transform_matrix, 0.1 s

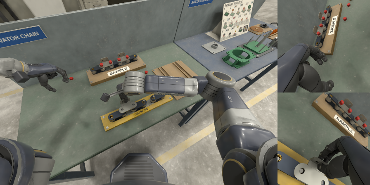R 411 75 942, -9 -4 -99, 87 48 -10, 0, tips 15 39 124, 24 54 125, 6 53 125, -10 42 56, -22 42 51. L 433 369 1042, 0 0 -100, -90 43 0, 49, tips 15 -15 124, 24 -79 126, 6 -79 126, -10 -40 66, -21 -39 60. Base. Head 0 54. Camera 106 2 1436, 58 0 -81, 0 -100 0
right matrix: -0.485 0.870 -0.094 0.411 0.875 0.483 -0.043 0.075 0.008 -0.103 -0.995 0.942; gripper: 0.000; thumb: 0.015 0.039 0.124; index: 0.024 0.054 0.125; middle: 0.006 0.053 0.125; ring: -0.010 0.042 0.056; little: -0.022 0.042 0.051
left matrix: -0.432 -0.902 -0.003 0.433 -0.902 0.432 -0.004 0.369 0.005 0.001 -1.000 1.042; gripper: 0.049; thumb: 0.015 -0.015 0.124; index: 0.024 -0.079 0.126; middle: 0.006 -0.079 0.126; ring: -0.010 -0.040 0.066; little: -0.021 -0.039 0.060
base: 0.000 0.000 0.000
head: 0.000 0.948

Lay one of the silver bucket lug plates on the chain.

right matrix: -0.484 0.870 -0.095 0.411 0.875 0.483 -0.043 0.075 0.008 -0.104 -0.995 0.934; thumb: 0.017 0.058 0.117; index: 0.021 0.046 0.122; middle: 0.005 0.044 0.121; ring: -0.011 0.042 0.056
left matrix: -0.432 -0.902 -0.003 0.433 -0.902 0.432 -0.003 0.369 0.004 0.001 -1.000 1.042; thumb: 0.015 -0.014 0.124; ring: -0.010 -0.041 0.066; little: -0.021 -0.039 0.059
